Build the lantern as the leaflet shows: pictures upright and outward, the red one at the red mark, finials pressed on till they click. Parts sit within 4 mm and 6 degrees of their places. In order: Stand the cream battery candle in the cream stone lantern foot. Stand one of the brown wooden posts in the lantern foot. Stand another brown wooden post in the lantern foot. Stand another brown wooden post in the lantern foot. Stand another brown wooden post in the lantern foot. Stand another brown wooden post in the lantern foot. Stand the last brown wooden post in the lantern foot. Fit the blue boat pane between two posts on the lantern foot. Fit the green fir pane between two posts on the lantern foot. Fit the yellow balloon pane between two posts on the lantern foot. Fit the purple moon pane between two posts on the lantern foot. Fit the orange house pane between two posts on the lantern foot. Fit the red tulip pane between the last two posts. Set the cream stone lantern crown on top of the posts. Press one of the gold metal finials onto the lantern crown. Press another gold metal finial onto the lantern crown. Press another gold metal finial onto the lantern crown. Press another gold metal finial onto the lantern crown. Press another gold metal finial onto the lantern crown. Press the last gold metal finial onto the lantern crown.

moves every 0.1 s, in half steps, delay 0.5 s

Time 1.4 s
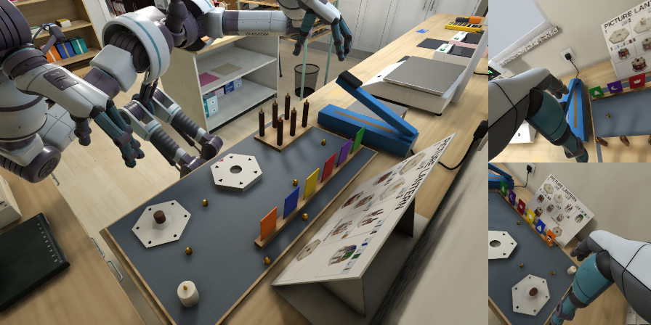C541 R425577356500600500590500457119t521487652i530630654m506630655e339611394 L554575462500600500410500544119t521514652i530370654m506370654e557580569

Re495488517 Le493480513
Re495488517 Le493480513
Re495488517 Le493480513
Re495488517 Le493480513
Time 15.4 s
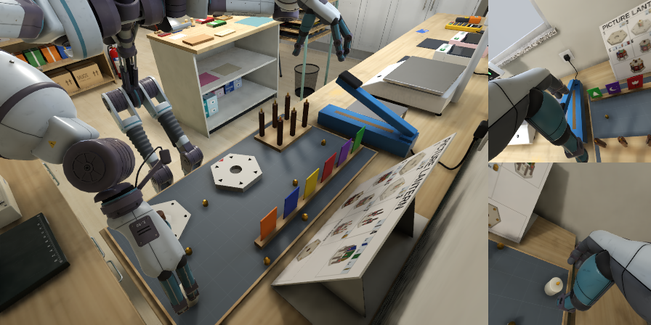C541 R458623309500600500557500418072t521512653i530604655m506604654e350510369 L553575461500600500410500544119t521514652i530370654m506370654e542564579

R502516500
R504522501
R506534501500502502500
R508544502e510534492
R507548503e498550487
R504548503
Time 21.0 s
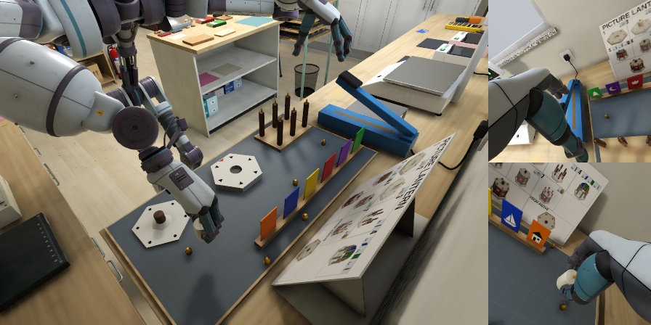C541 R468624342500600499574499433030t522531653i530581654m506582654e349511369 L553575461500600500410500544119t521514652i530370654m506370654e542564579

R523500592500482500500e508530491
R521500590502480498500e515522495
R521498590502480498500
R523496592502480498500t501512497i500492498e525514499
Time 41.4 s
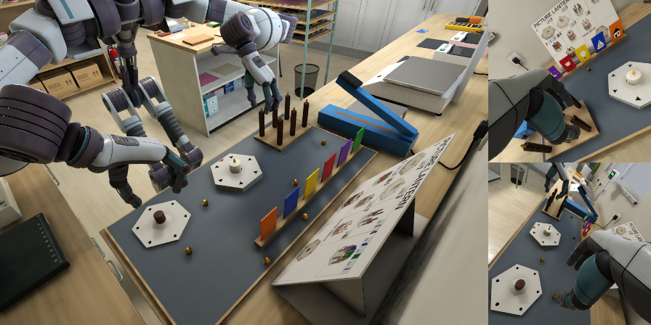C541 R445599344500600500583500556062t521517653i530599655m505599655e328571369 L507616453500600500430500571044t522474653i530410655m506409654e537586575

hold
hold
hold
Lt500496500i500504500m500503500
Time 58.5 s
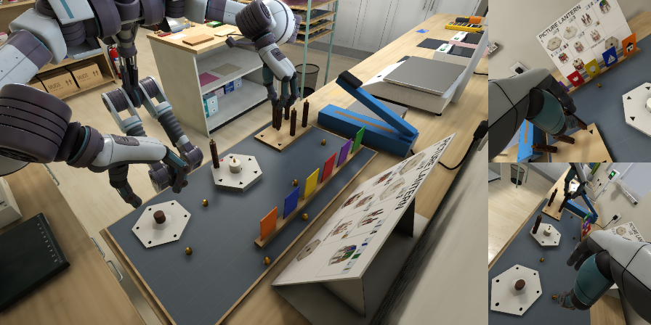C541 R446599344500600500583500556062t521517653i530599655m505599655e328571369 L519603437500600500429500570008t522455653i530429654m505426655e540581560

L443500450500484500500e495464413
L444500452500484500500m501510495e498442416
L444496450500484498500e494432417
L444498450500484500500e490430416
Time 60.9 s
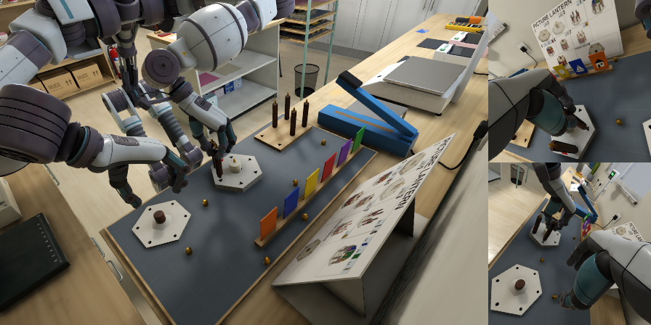C541 R445599344500600500583500556062t521517653i530599655m505599655e328571369 L471615394500600500404500527008t522455653i531429654m506426654e521537484

L497508504498510498500
L497510504498512498500
L500510502500514498500
L500508502498514498500
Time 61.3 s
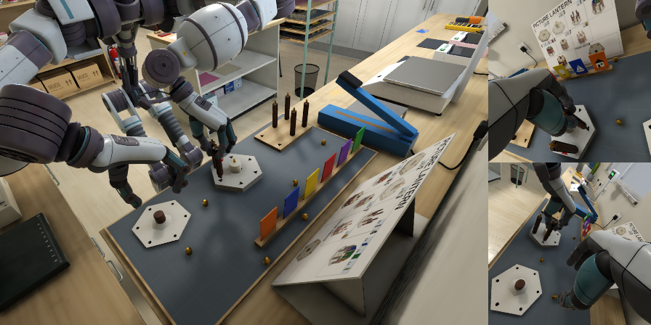C541 R445599344500600500583500556062t521517653i530599655m505599655e328571369 L471615394500600500404500527008t522456653i531429654m506426654e521537484

L499508504498512498500
L500504502498510500500
L500502500500506500500
L500502500
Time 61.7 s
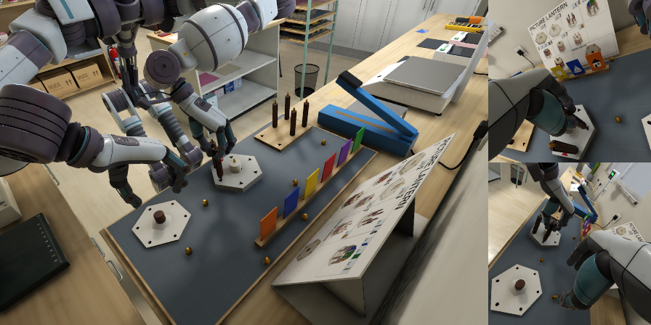C541 R445599344500600500583500556062t521517653i530599655m505599655e328571369 L471616395501600500406501533008t522456653i531429654m506426654e522538485

hold
L500500500
hold
hold
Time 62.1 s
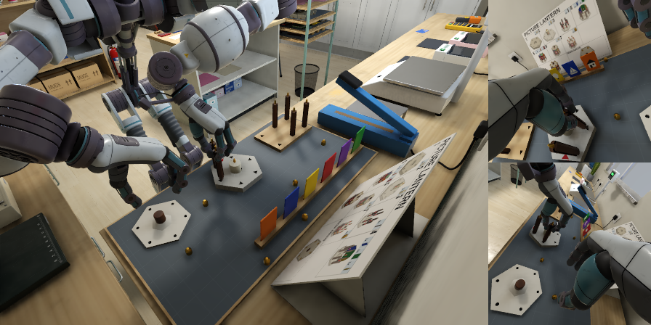C541 R445599344500600500583500556062t521517653i530599655m505599655e328571369 L471618395503600499409503541008t522456653i531429654m506426654e523538487

L500500498
L498500498502500502500
L496500497502498502500
L498500498502498502500
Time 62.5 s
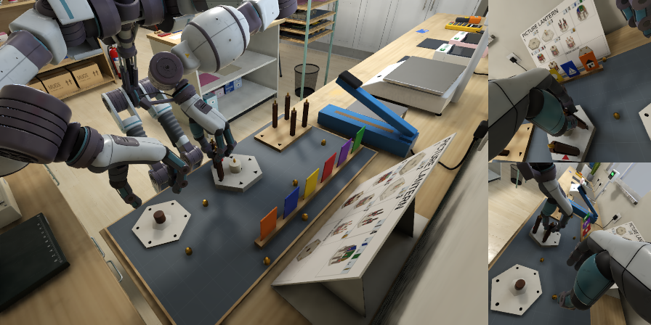C541 R445599344500600500583500556062t521517653i530599655m505599655e328571369 L471618395503600499409503542008t522456653i531429654m506426654e523538487

L498500498500498502500
hold
hold
hold
L502500500500502500500
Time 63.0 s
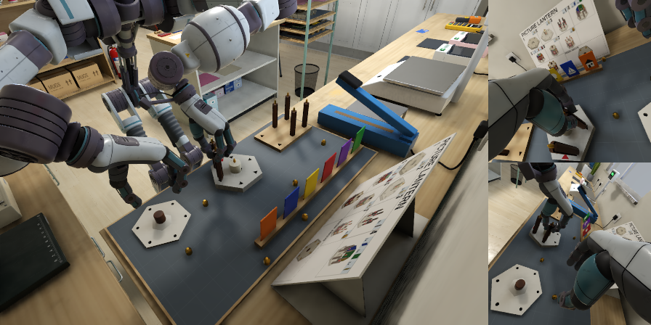C541 R445599344500600500583500556062t521517653i530599655m505599655e328571369 L471618395502600500409502542008t522456653i531429654m506426654e523538487

L502500500500504500500e502490502
hold
L500500502500502500500
L500500500
L500502500
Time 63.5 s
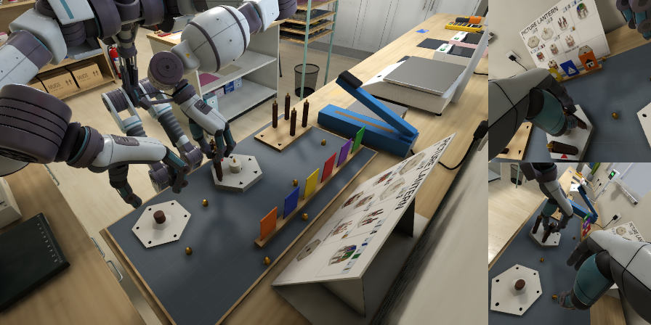C541 R445599344500600500583500556062t521517653i530599655m505599655e328571369 L470618395501600499409501541008t522456653i531429654m506426654e523539487

L500504500
L498506500
L498506500
L500506500
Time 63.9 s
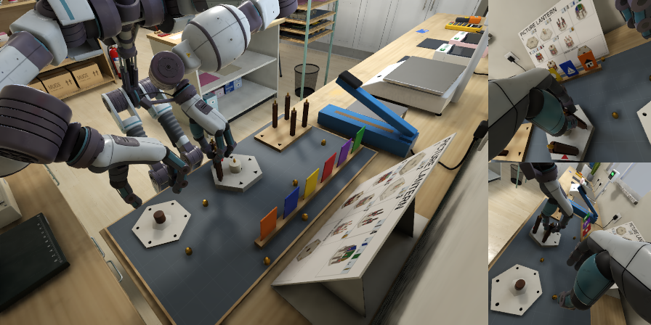C541 R445599344500600500583500556062t521517653i530599655m505599655e328572369 L471618395501600499410501543008t522456653i531429654m506426654e523537487

L500508500
L500508500
L500508500
L502506500
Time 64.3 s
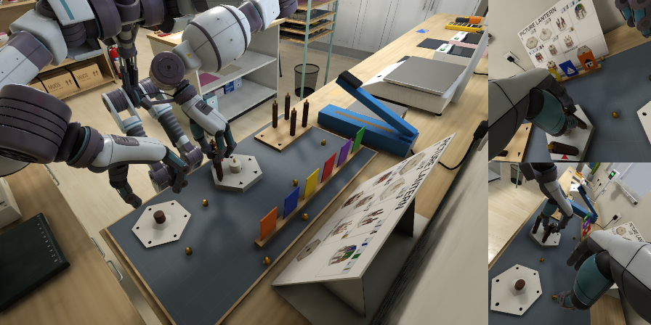C541 R445599344500600500583500556062t521517653i530599655m505599655e328572369 L471619395501600499410501543008t522456653i531429654m506426654e523538488

L502508500
L500508500
L500508500
L500508500
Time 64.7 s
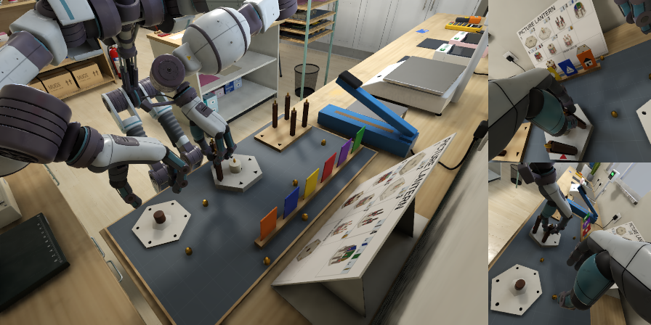C541 R445599344500600500583500556062t521517653i530599655m505599655e328572369 L470620395501600499410501543008t522456653i531429654m506426654e523539487

L500506500t501485495i499507498
L500500500t501482494i499509497m500509496
Lt501481493i499510497m500510496
hold
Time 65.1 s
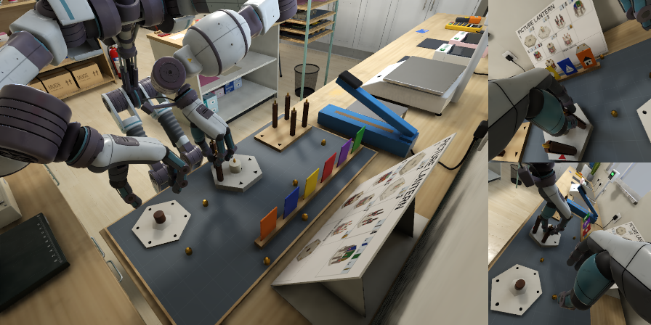C541 R445599344500600500583500556062t521517653i530599655m505599655e328572369 L470622395501600499410501543008t522456653i531429654m506426654e523540487

Li499510496
hold
hold
Lt501484495i499509497m501508496
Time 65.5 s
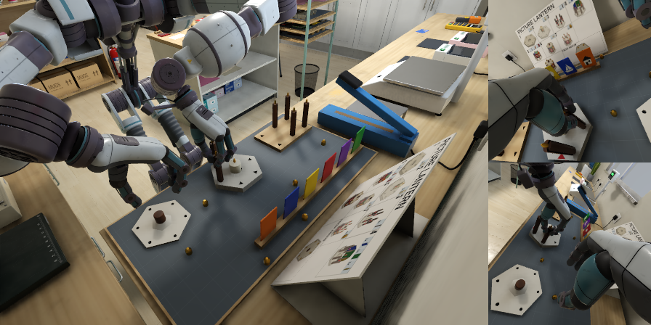C541 R445599344500600500583500556062t521517653i530599655m505599655e328572369 L470622395501600499410501543008t522456653i530429654m506426654e523540487

Lt500493498i500504499m501504499
Lt500501500i501500500m500499500
Li500499500
hold
Lt500500499i499499500m500499500
Lt500502500i500498500m500498500
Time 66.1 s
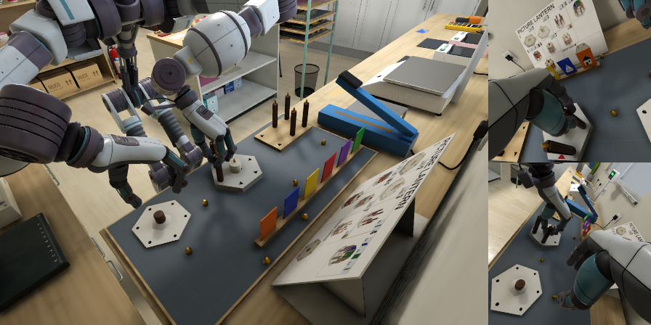C541 R445599344500600500583500556062t521517653i530599655m505599655e328572369 L470622395501600499410501543007t522455653i530429654m505426654e523540487

Lt500506500i500493500m500494500
Lt500511500i500488500m501490499
Lt500512500i500488500m501490500
Lt500510500i500491500m500492500
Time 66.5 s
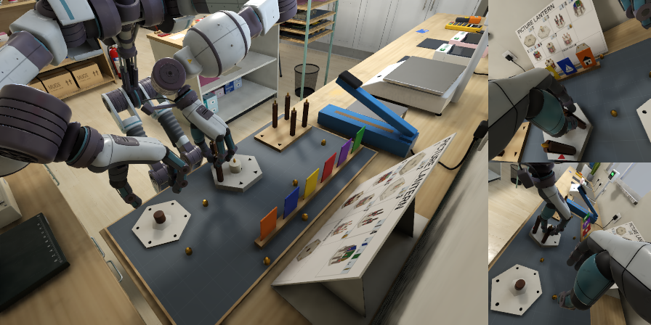C541 R445599344500600500583500556062t521517653i530599655m505599655e328572369 L471622395501600499410501543012t522458653i530427654m505424655e523540487

hold
hold
Li499499500
hold
hold
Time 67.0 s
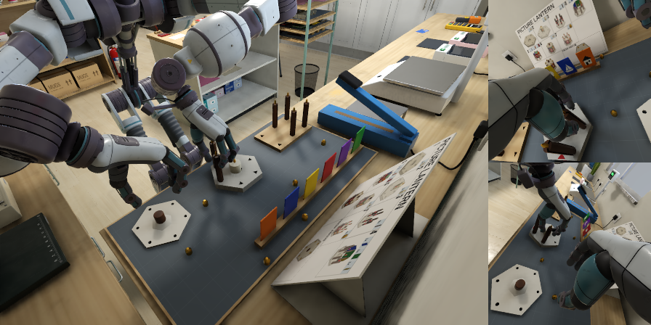C541 R445599344500600500583500556062t521517653i530599655m505599655e328572369 L471622395501600499410501543035t522469653i530414654m506413654e523540487

L500490500
L500476500
L500454502
L500440502e501464506
L503434507e504460511
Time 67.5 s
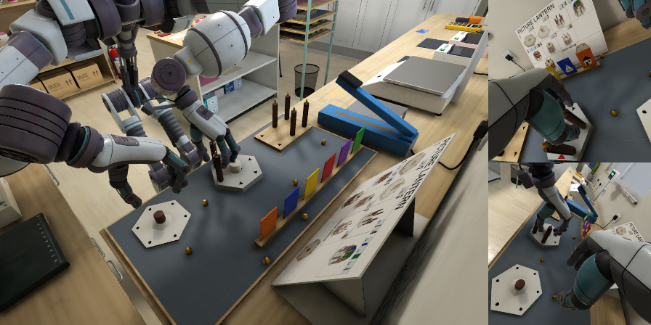C541 R445599344500600500583500556062t521517653i530599655m505599655e328572369 L471622395501600499410501543042t522473653i530411654m505410654e523540487

L510440510502502500500e510462520
L524460523502504500500e521476537
L540474534500506500500e530482553
L552494547500508500500e540492569
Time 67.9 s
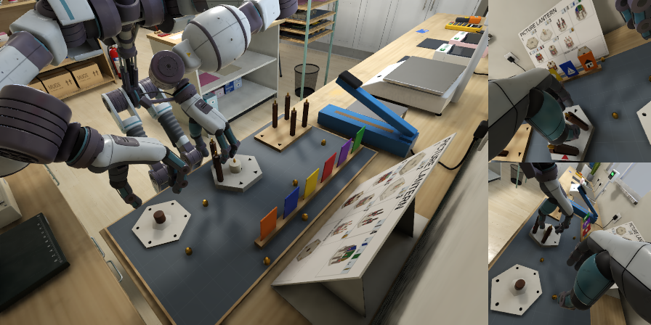C541 R446599344500600500583500556062t521517653i530599655m505599655e328572369 L470616395501600499410501543042t522473653i529411654m505410654e524538488

L559504552502508500500e542500576
L560500548500508500500e540498579
L558504548502510500500e537500581
L558496546500510500500e535494584
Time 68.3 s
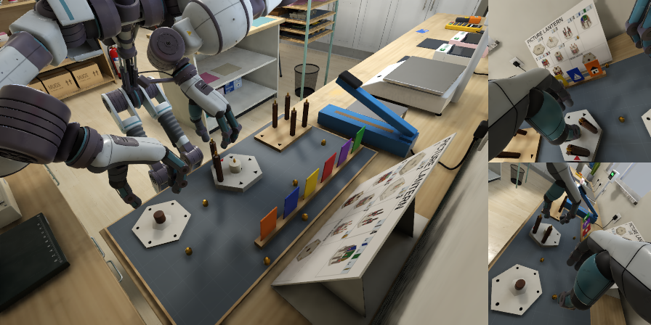C541 R445599344500600500583500556062t521517653i530599655m505599655e328572369 L474605398501600500411501545042t522473653i529411654m505410654e526531492

L557502552500508502500e532502586
L559502552500508502500e529504589
Re500500498 L559498550500508500500e526500587
L557498550500508500500e522500588
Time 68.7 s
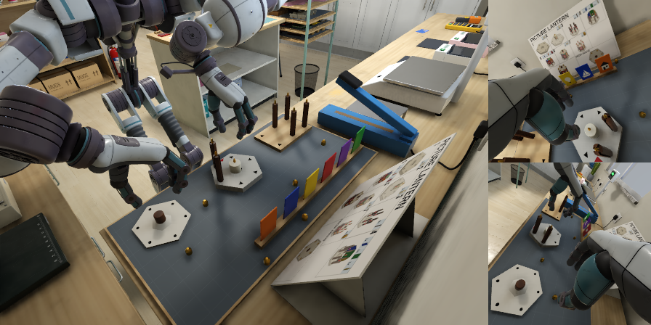C541 R446599344500600500583500557062t521517653i530599655m505599655e328571369 L486605409501600500414501551042t522473653i529411654m505410654e535530510

Re502510498 L553504553502508500500e520508587
L557492550500510500500e515498593
L556506556502510500500e513506592
L561498551500508500500e509504591
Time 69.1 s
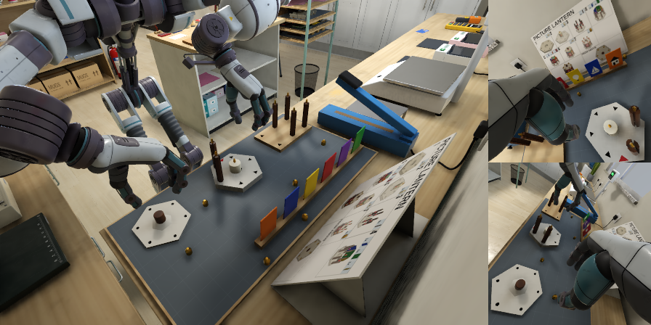C541 R446598344500600500583500556062t521517653i530599655m505599655e327570369 L498605418501600499417501556042t522473653i529411654m505410654e541530528

L559506552500508502500e505510589
L557504550500508502500e503510590
L556498550500508500500e499508587
L556498550500508500500e496506585
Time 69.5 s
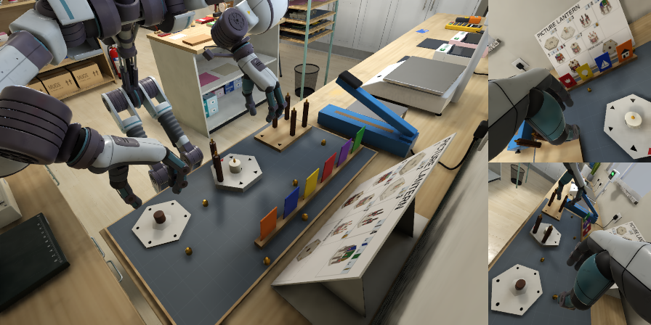C541 R446598344500600500583500556062t521517653i530599655m505599655e327570369 L509605429501600500421501562042t522473653i529411654m505410654e544531546

L555504552502508500500
L554506549500508500500
L546514544500508500500
L535530531500506500500
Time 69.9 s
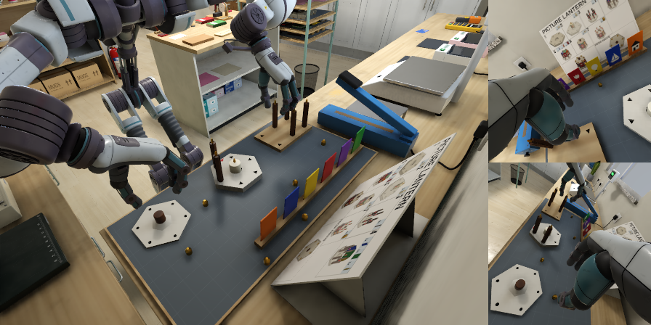C541 R446599344500600500583500556062t521517653i530599655m505599655e328572369 L521605439500600500425500566042t522473653i529411654m505410654e545532563

L521550518e498518522
L509566508e501520504
L504566499e503522494
L502552498e502518490
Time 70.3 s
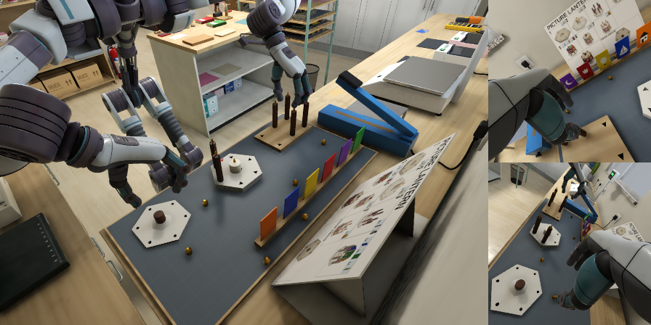C541 R445599344500600500583500556062t521517653i530599655m505599655e328571369 L530606448500600500428500570042t522473653i529411654m505410654e544534575

L500538500
L500516500
hold
hold
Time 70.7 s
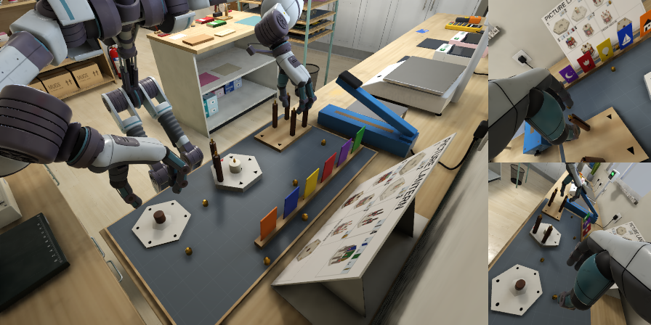C541 R445599344500600500583500556062t521517653i530599655m505599655e328571369 L535618451500600500430500571042t522473653i529411654m505410654e543539581

hold
hold
Lt500497500i500502500m501503500
Lt500496500i500504500m501505500
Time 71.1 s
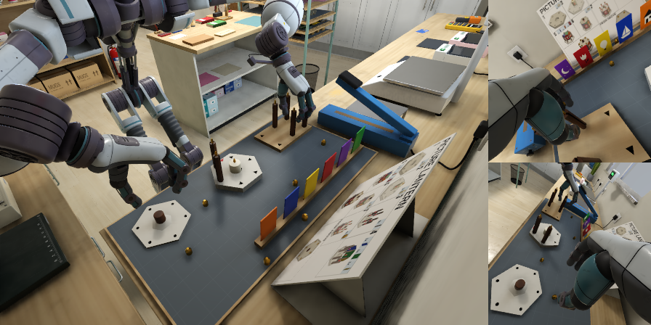C541 R446599344500600500583500556062t521517653i530599655m505599655e328571369 L535623451500600500430500571042t522473653i529411654m505410654e544541580

hold
Lt499497500i500504500m500505500
Lt499497500i500504500m500505500
Lm500505500
Lt500497500i500504500m500505500
Lt500497500i500504500m500505500
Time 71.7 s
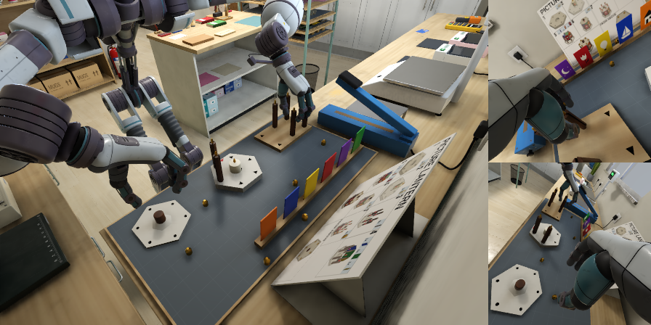C541 R445599344500600500583500556062t521517653i530599655m505599655e328571369 L535623451500600500430500571035t522470653i529414654m506415654e544541580

Lt500497500i500504500m500505500
Lt500497500i500504500m500505500
Lt500496500i500504500m500505500
Lt500496500i500504500m500505500
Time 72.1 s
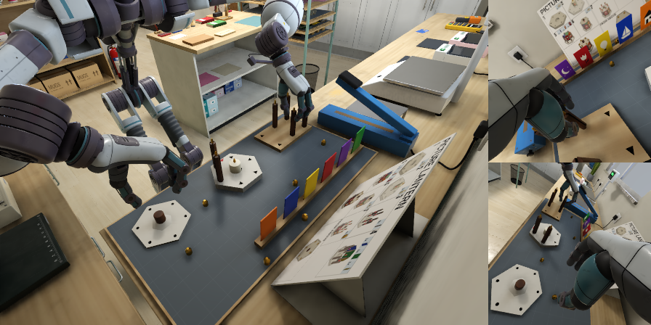C541 R445599344500600500583500556062t521517653i530599655m505599655e328571369 L535623451500600500430500571028t521467653i529418654m506420654e544541580

Lt500496500i500504500m500505500
Lt500499500i500504500m500505500
Lt500496499i500502499m500501499
Lt501485496i500508497m500503498
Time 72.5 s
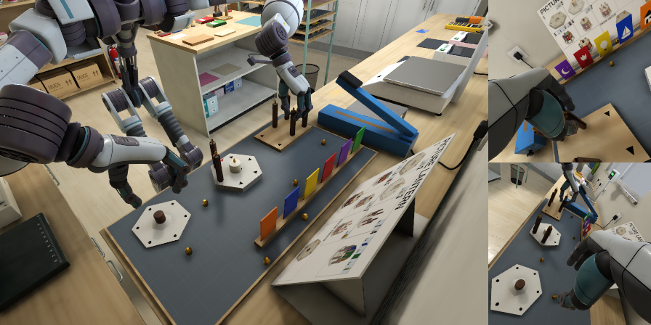C541 R445599344500600500583500556062t521517653i530599655m505599655e328571369 L535623451500600500430500571019t521464653i529423654m506426654e544541580

Lt503474491i500514494m500506496
Lt503474490i500516493m500508496
Lt502480494i499514495m500506497
L500498500t502484495m501505498
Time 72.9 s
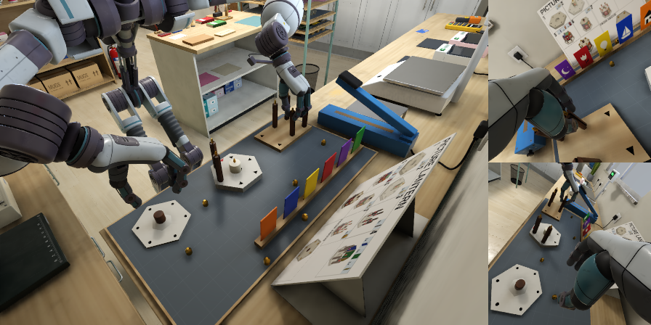C541 R445599344500600500583500556062t521517653i530599655m505599655e328571369 L535623451500600500430500571012t521462653i529427655m506431655e544541580

L500492500i499514496
L500480500
L502460500
L500446500500502500500
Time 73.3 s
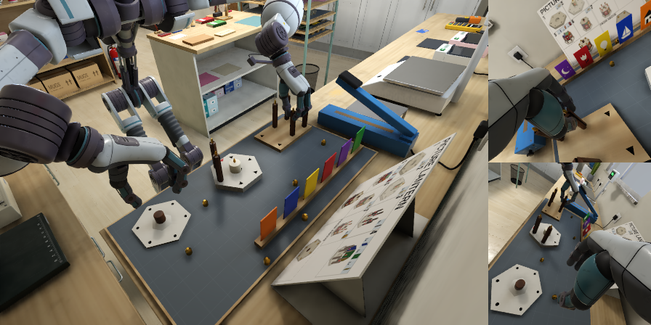C541 R445599344500600500583500556062t521517653i530599655m505599655e328571369 L535623451500600500430500571008t522458652i530426654m506432653e544541580

L493444493500504500500
L483452480500506500500e503476486
Re500504498 L472470464500510500500e505478466
L463488452502514500500e508486451
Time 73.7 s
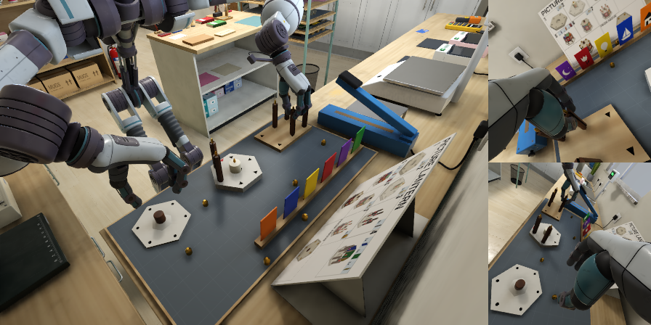C541 R446599344500600500583500556062t521517653i530599655m505599655e328571369 L535620451500600500430500571008t522458652i530427655m506432654e544541580

L458492443500518500500e507488444
L453504446500518502500e507498442
L454504444498518502500t501482494i499515494e505498442
L456504445500518500500e505498442
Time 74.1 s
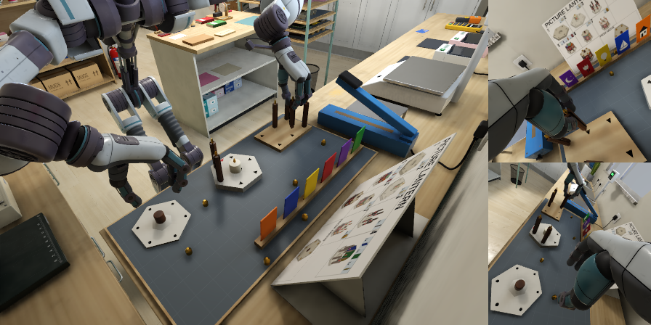C541 R445599344500600500583500556062t521517653i530599655m505599655e328571369 L533610449500600500432500573008t522458652i530427655m506432654e543537580

L456494443498520500500e502492445
L453500446500518500500t502480494i500516494m500505498e501498441
L454500444498518500500t502478492i500518493m500506497e499498441
L452502442498518500500t503476492e498498436
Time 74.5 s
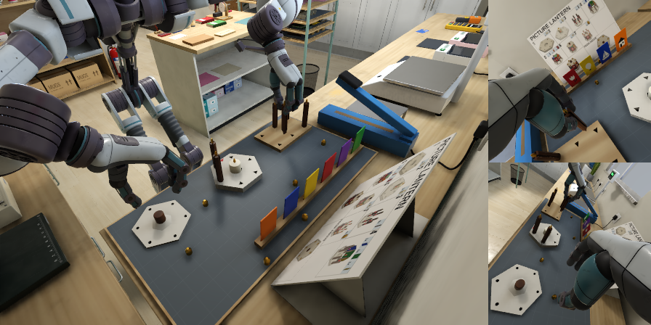C541 R445600344500600500583500556062t521517653i530599655m505599655e328572369 L523610437500600500442499581008t522458652i530427655m506432654e545535567

L454502442498518500500t503475491i498519492m500507497e497498440
L454502444500518500500t503478492i498517493m501506497e497500442
L454496444498518500500t502484495i499514495m501504499e495498444
L453500446498518502500e493500444
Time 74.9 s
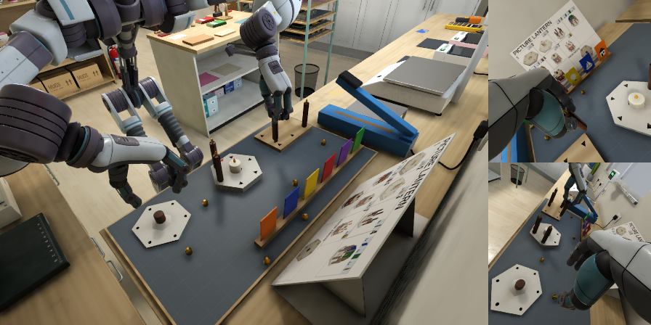C541 R445599344500600500583500557062t521517653i530599655m505599655e328571369 L514609426500600500453500588008t521458652i531427655m506432654e545534555

L455500446498520502500e490498445
L458496443498518500500t502482494i499515494m500505498
L456500445498518500500t503479492i498517493m500505497
L455504446500518500500t503478492i498518493m500506497
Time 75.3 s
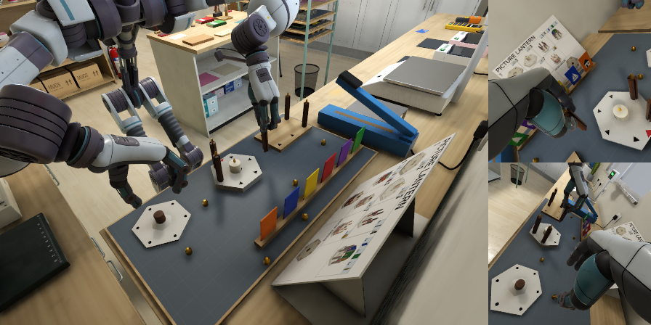C541 R446599344500600500583500556062t521517653i530599655m505599655e328572368 L505609414501600500465500594008t521458653i530427655m506432654e544533542

L459500447498518500500t503479493i499517494e486500446
L461504450498516500500t502483495i500514495m501503499e486500448
L471520462498512500500t502482494i499515494e490510459
L479532473498508502500t502483494e493520472
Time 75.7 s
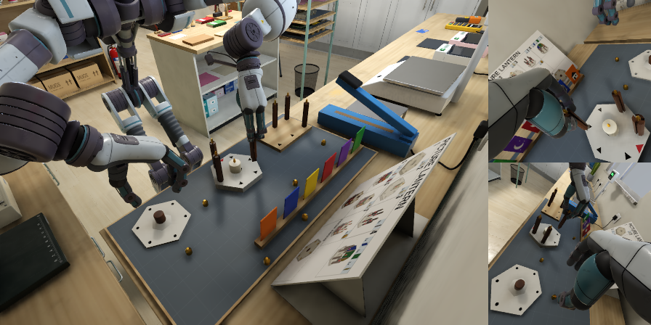C541 R445599344500600500582500557062t521517653i530599655m505599655e328571369 L495609403500600499477501597008t521458653i530427654m506433654e542533530

L490534488500504502500t502482494m500504498
L497522495
L499518504t503480494i500516494
L500506502498500500500
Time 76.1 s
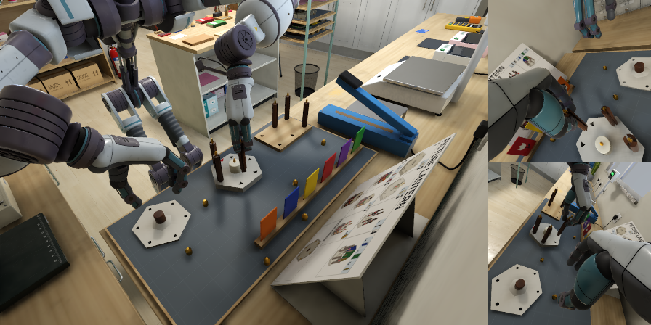C541 R445599344500600500583500556062t521517653i530599655m505599655e328571369 L488611393501600499488501599008t521458653i530427655m506432654e539533520

hold
Lt502483494i498514494
hold
L502502500500496500500
